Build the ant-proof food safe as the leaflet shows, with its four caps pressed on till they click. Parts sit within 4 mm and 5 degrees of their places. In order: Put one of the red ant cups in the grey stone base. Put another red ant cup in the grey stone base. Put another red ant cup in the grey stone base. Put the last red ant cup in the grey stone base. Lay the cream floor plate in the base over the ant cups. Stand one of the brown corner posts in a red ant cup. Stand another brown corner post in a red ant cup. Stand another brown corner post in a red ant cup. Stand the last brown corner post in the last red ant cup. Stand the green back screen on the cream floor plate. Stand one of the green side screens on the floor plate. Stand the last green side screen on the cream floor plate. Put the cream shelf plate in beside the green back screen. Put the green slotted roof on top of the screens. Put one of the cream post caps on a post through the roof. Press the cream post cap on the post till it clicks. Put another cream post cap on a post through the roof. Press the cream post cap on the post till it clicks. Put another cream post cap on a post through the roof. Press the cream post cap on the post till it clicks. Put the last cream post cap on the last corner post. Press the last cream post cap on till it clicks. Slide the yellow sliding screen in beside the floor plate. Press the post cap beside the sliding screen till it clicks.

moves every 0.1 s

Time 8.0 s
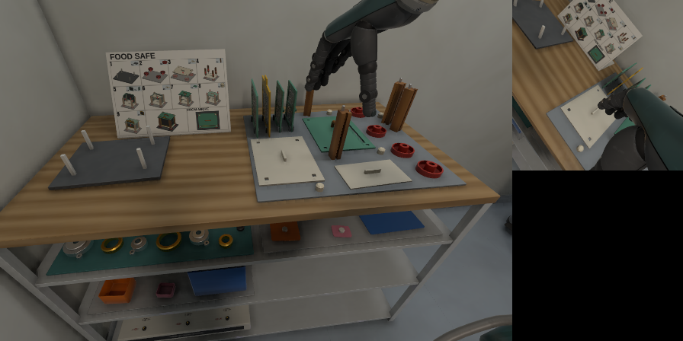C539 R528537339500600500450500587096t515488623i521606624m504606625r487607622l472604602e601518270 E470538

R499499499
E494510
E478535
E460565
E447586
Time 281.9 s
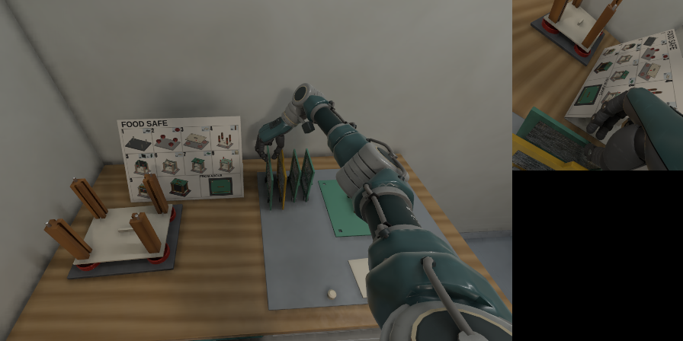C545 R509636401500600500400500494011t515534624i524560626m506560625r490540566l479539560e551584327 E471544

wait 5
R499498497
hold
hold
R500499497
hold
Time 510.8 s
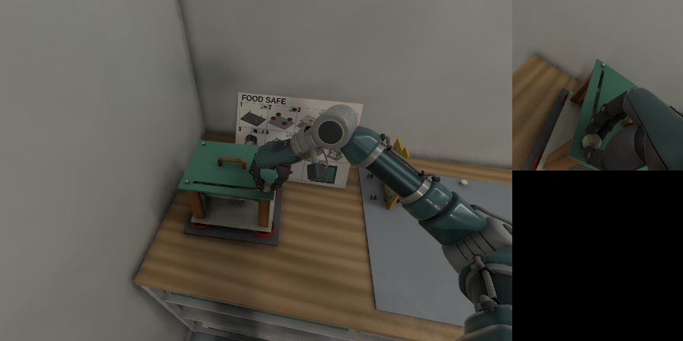C549 R503619341492600499404492527013t515530624i524557626m506559626r490542560l479540554e590597287 E495548

R500503498
R499504498
R499504499
R499503499
R499503499
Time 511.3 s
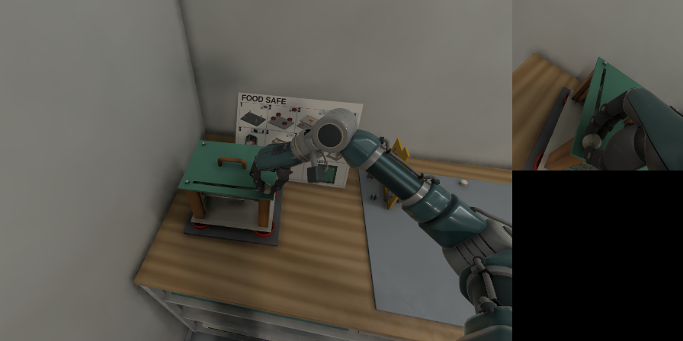C549 R504621341492600499404492527013t515530624i524557626m506559626r490542560l479540554e590598286 E495548

R499503498
R499503498
hold
hold
hold
Rt500503499m500498499
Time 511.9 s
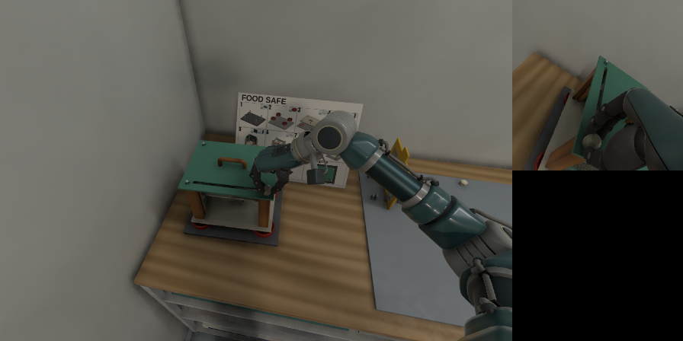C549 R504622341492600499404492527013t514530624i524557626m506559626r490542560l479540554e590599285 E495548

Rt500501500i500501500m500499500
Rt500499500m500501500
Rt500498500i500502500m500502500
Rt500498500i500503500m500502500
Rt500497500i500503500m500503500
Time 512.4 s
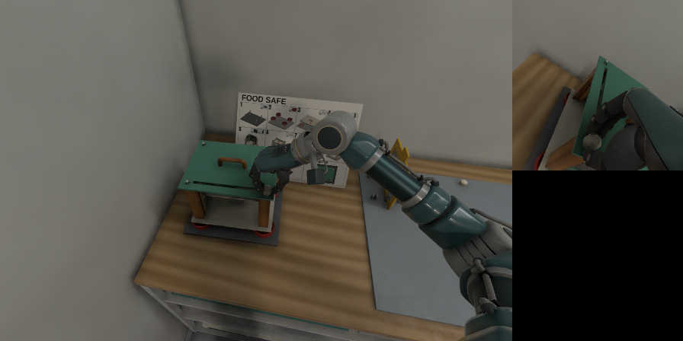C549 R504622341492600499404492527018t514528624i524560626m506562626r490542560l479540554e590599285 E495548

Rt500492500i500512500m500508500r500499502l500499502
Rt501494500r500499504l500499504
Rt501498500r500499505l500499504
Ri500502500l500500503
Rr500499502l500500502
Rm501501499
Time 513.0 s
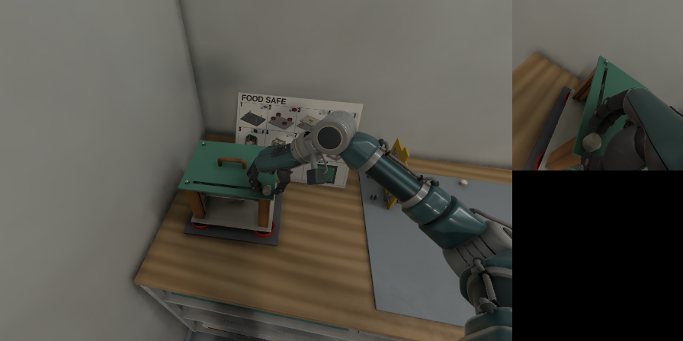C549 R504622341492600499404492527032t515523624i524570626m506570625r490540565l479539559e590599285 E495548

Rr500500501
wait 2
R498500499
R498501499
hold
R499501499
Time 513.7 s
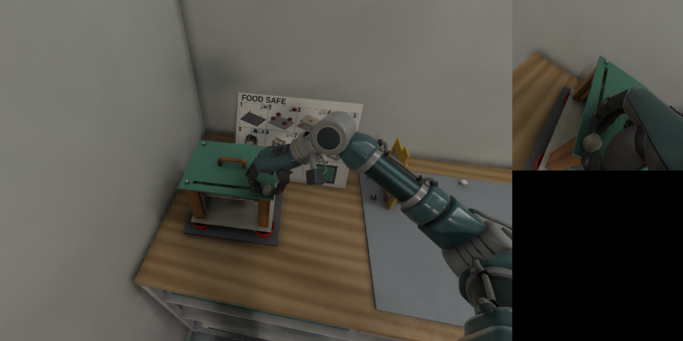C549 R503622341492600499404492527032t515523624i524570626m507571625r490540566l479539559e590599285 E495548

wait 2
R499500499
hold
Rt500503500i500496500m500498500
Rt500505500i500494500m500496500
Rt500505500i500493499m500496500
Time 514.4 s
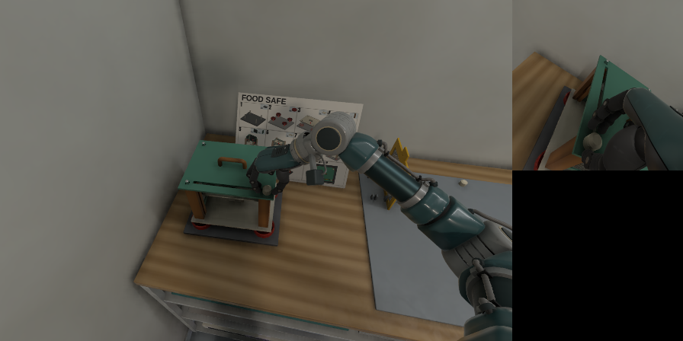C549 R504623341492600499404492527025t515527624i524566626m507568625r490540566l479539559e590599285 E495548

Rt500505500i500493499m500496500
Rt500504500i500494500m500496500
Rt500504500m500496500
Rt500499500i500495500m500495500
Ri499500500m500495500
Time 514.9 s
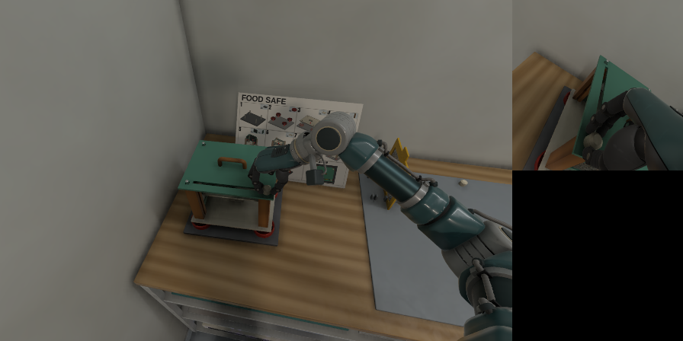C549 R504623341492600499404492527017t515529625i524559626m507563625r490540566l479539559e590599285 E495548

Rt500507498i499497499m499498499
Rt502520494i498493497m499496497r500500498l500500498
Rt502524492i498490496m499494496r500500497l501500497
Rt502520493m500492496
Rt501519494r500500497l501501497
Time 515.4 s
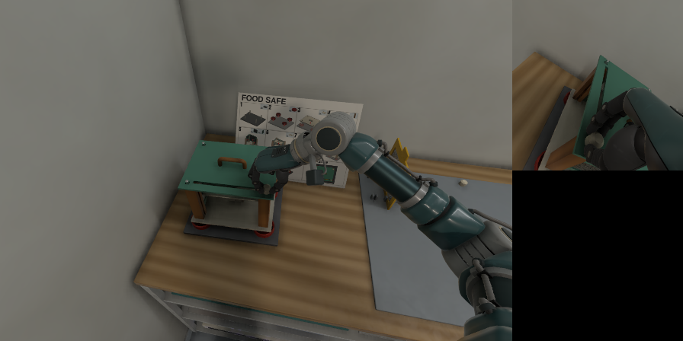C549 R504623341492600499404492527013t515533624i523558625m506563625r490540563l479539556e590599285 E495548

Rt501518494m500491497r500500497
Rl500500498
Rr500501497l500500498
hold
Rt502520493i498490496m499490495r500501497l500501498
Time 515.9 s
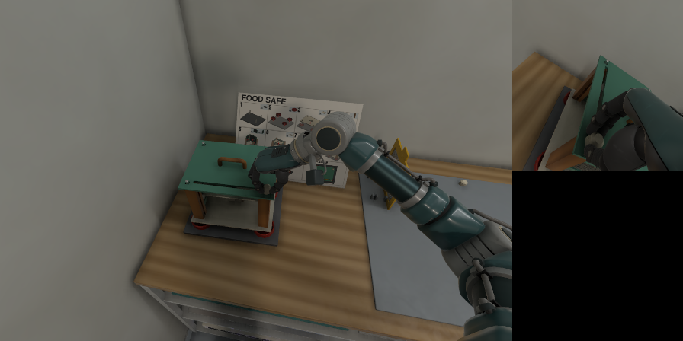C549 R504623341492600499404492527013t515533624i523558625m506563625r490541559l479540553e590599285 E495548

R499501499r500501497
R498502499t502521492i498489496
R499503499r500501498l500501499
R499503499t501522492m500490496r500501499
R499504499t502523491i498488496m500489496
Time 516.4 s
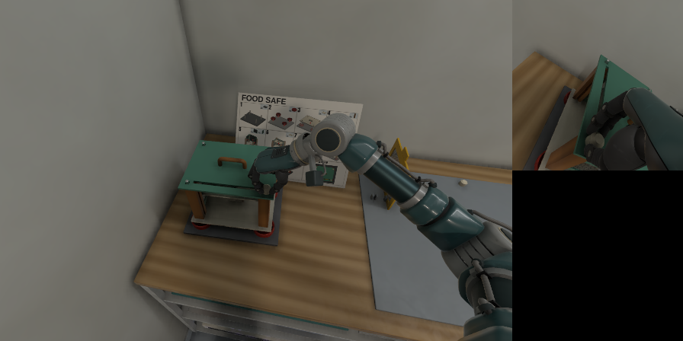C549 R503624341491600499404492527012t515533624i523558625m505562624r490543556l479542551e590599285 E495548

R499505499t502526490i498487495m500488495
hold
R500506499
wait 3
R499505499
R499503499
R500502499
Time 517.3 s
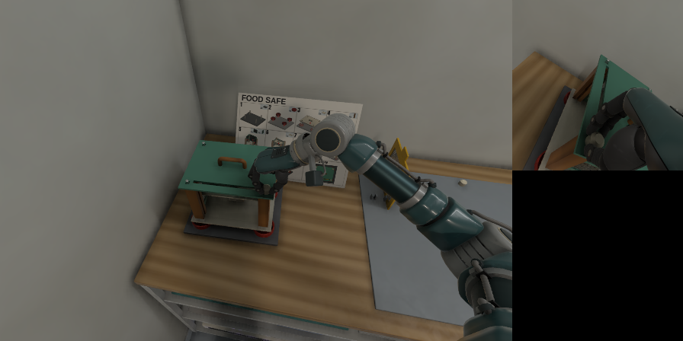C549 R503624341491600500404492527011t515533624i524557625m505562624r490543556l479542551e590599286 E495548

R500501499t500519493i498491496m500491496
R500500499t500507498i499497499m500497499
Rt500499500i500501500m500501500
R499499499t500499500i500501500m500501500
Rt500499500i500502500m500502500
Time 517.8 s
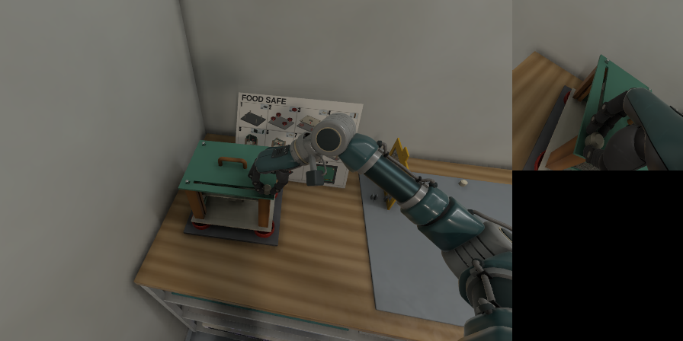C549 R504623341492600499404492527016t515531624i524559625m505564625r490543556l479542551e590599285 E495548

Rt500498500i500502500m500502500
Rt500495500i500507500m500506500r500499501l500499501
Rt500492500i500511500m500507500r500498504l501498503
Rt499491500i500509500m501505501l500498505
R499499498t500496500m501501501r500499507l500499503
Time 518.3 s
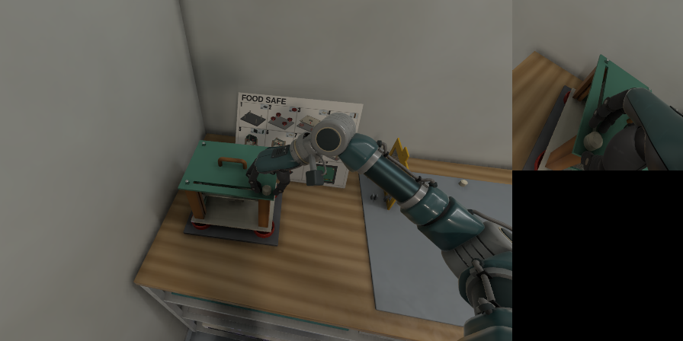C549 R504623341492600499404492527033t515522624i524570625m506571625r490541560l479539555e590599285 E495548

Rt499500500l500500502
Rt500502500r500500504l500500502
R499496499t500501500r500500502
R500492499l500500502
R499489499500500499500r500500501l500500502
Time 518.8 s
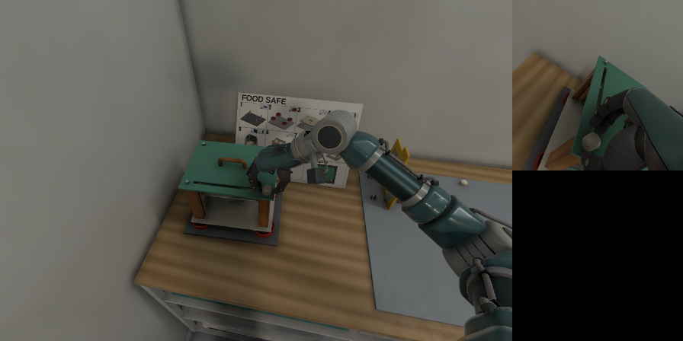C549 R504621341492600499404492527032t515523624i524571625m506570625r490540565l479539558e590599285 E495548

R499488499500500497500t500502500i500498500m500497500l500500502
R499488499501500495500t500504500i500496500m500495500
R499490498501501495500t500504500i500496500m500495500
R499494498501500495500t500504500i500496500m500495500
Rt500503500i500496500m500495500
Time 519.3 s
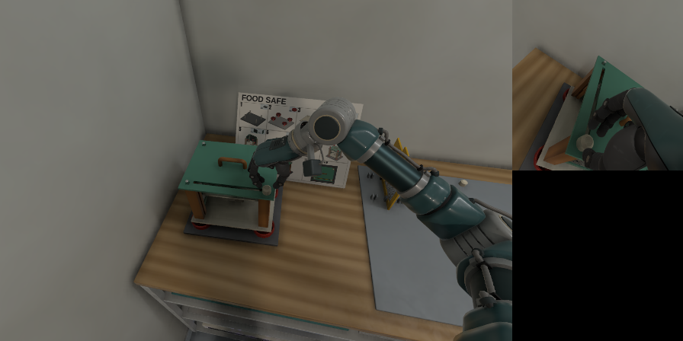C549 R504617341499600500404499527022t515528624i524566625m506564626r490540566l478539559e589596289 E495548

R499500499500500498500t500503500i500496500m500494500
Rt500504500i500496500m500494500
Ri500496500m500494499
Rt500504500i500496500m500494499
Rt500504500i500495500m500495500
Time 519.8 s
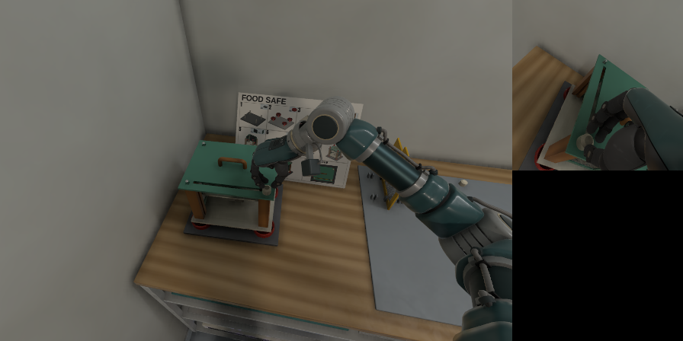C549 R504617341500600500404500527009t515533624i524559625m506554625r490540566l478539559e589595289 E495548

Rt500504500i500495500m500496500
Rt500504500i500495500m500497500
Rt500504500i500495500
Rt500504500i500495500
R499501499t500504500
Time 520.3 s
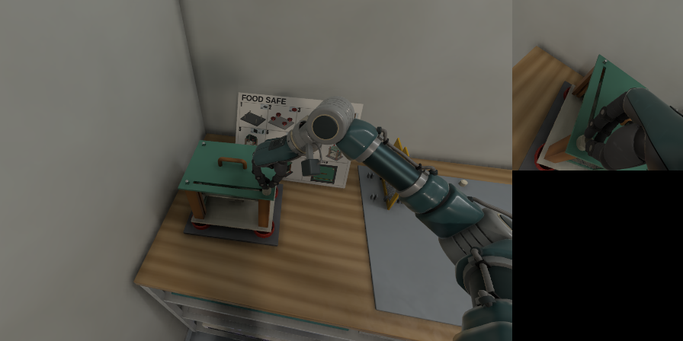C549 R504617341500600500404500527000t515539624i524552626m506551625r490540566l478539559e589595289 E495548

R499502499t500504500
R498504499t500502499i499498499m500499499
R498504499t501511496i498494498m499494498r500500498l501500499
R498503499t502520491i497489496m499490495r500500497l501500497
R498502499t503527487i496486494m499487493r500500497
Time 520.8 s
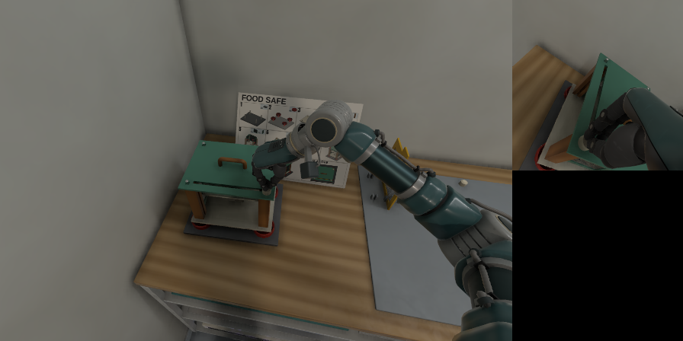C549 R504619341500600500404500527000t515543623i523549625m506548624r490540564l479539557e588596289 E495548

R498503499t503525488r500500497l500500497
R499503499r500500497l500500498
R500504500l500500498
R500506500r500500497l500501498
R500507500l500501498
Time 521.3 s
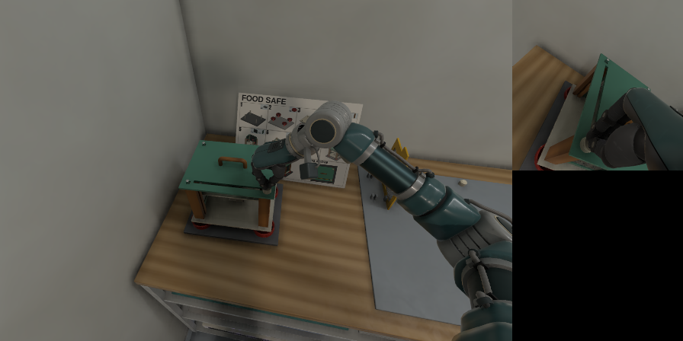C549 R504619342500600500404499527000t514544623i520550625m505547624r490540559l479540554e588596290 E495548

R500508500r500501497l500501498
Rl500501498
Rr500501498
Rr500501499l500501499
Rr500501499
Rr500501499
Rr499501499
hold
R501506500
R501504500
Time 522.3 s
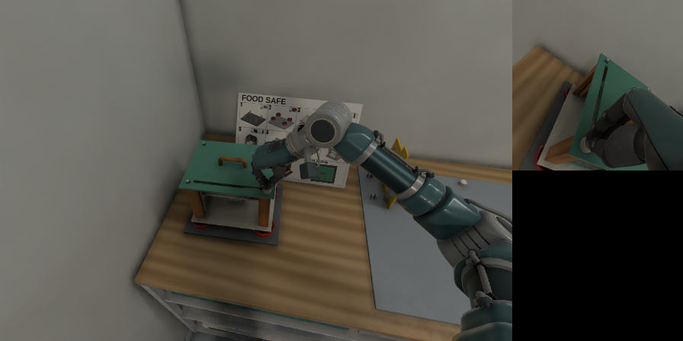C549 R504619342499600500404499527000t514544623i520550626m505547624r489543556l478542551e588596290 E495548

R501501501
R501499501m500490494
R500498500t503513494i501492496m501497497r500499502l500499501
R500497499t501494499i502507499m501512500r500499503l501499502
Rt500481501i503518500m500520501r501498508l501498507
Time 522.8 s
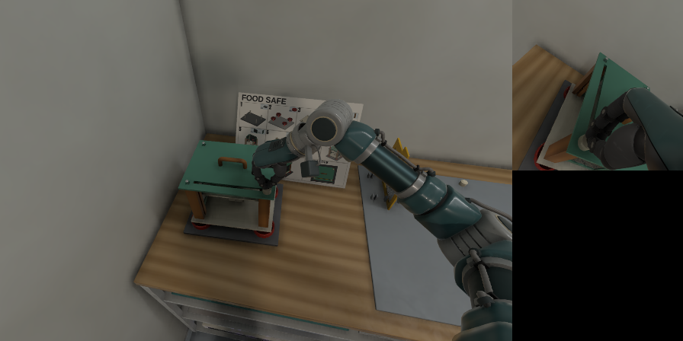C549 R504619341500600500404500527000t515542622i522554625m506553623r490541558l478541553e588596289 E495548

Rt500479502r500499505
Ri501513500m500513501
Rr500500502l500500502
hold
Rr500500502
Rr500500502l500499501
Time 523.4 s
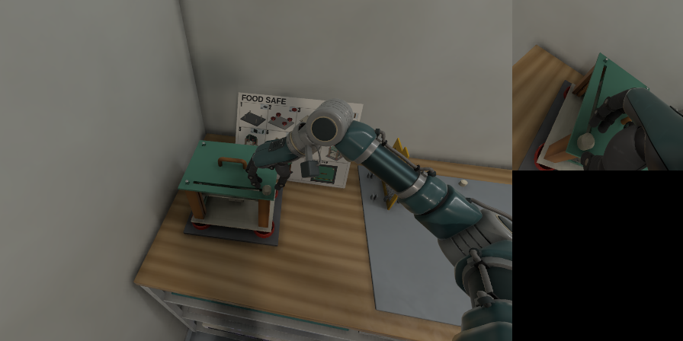C549 R504619341500600500404500527033t515523624i523570625m506571625r490540565l479539559e588596289 E495548

hold
hold
R498502498
R498504498
R497506498
R497506498
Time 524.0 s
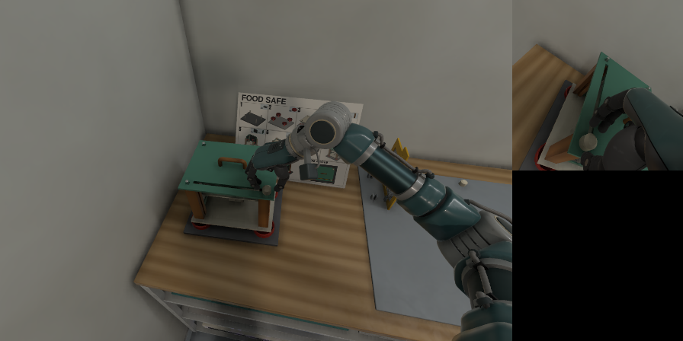C549 R504620341500600500404500527033t515523624i523570625m506571625r490540566l479539560e588596289 E495548

R497507498
R498506498
R499505498
R500503499
hold
